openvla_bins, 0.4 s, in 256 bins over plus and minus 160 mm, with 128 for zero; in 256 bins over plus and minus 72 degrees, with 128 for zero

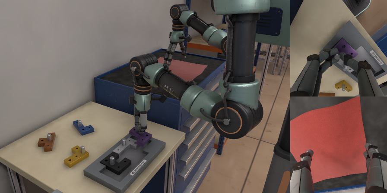R 159 -193 1299, -2 90 43, -68 31 -67, 126, tips 0 -75 146, 12 74 147, -12 74 147. L -14 114 886, -4 89 45, 16 45 -88, 0, tips 0 10 145, 12 -9 146, -12 -5 145. Base. Camera 1416, 2 -90 -43

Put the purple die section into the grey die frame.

128 128 128 128 128 128 255 128 128 128 128 128 128 128 128 128 128 137 132 128 129 128 0 128 128 128 128 128 128 128 128 128 128 128 128
